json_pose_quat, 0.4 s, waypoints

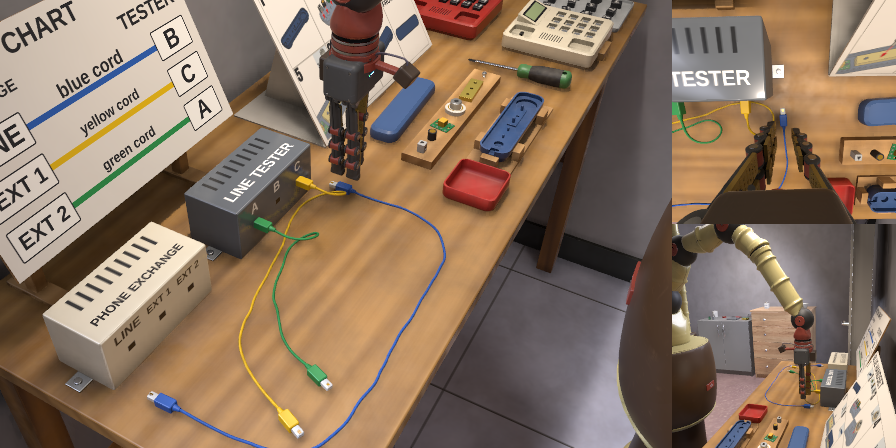R 628 -47 67, 0 0 -100, -4 -100 0, 24. Camera 254 766 716, 33 -68 -66, -90 -45 1
{"arm": {"position": [0.628, -0.047, 0.067], "rotation": [0.001, -1.000, 0.019, -0.002], "gripper": 0.024}}

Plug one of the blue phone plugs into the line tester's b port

{"arm": {"position": [0.628, -0.045, 0.023], "rotation": [0.000, -1.000, 0.017, 0.001], "gripper": 0.023}}
